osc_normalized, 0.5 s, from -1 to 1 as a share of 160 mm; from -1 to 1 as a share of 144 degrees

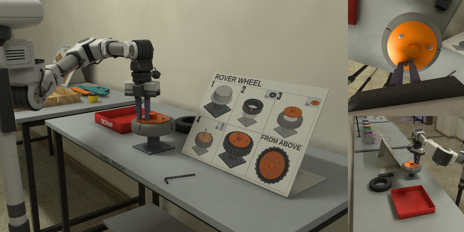R 541 -225 123, 0 -1 -100, 49 -87 1, 16. Base. Camera -200 -1178 438, 66 71 -25, 73 -68 0

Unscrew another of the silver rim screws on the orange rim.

[-0.001, 0.000, 0.000, 0.002, -0.002, -0.448, 0.70, 0.000, 0.000, 0.000]
